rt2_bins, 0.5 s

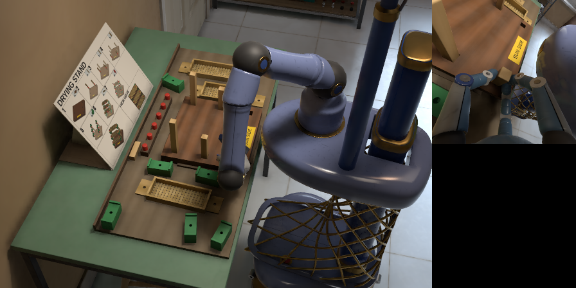R 271 183 72, 19 -79 -58, -98 -20 -4, 13, tips 0 -21 146, 5 10 141, -7 9 142. Base. Camera -87 1312 1420, 24 -63 -74, -93 -36 0

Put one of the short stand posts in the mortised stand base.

0 128 128 127 136 128 128 255 128 128 128 128 128 128 128 128 128 128 128 128
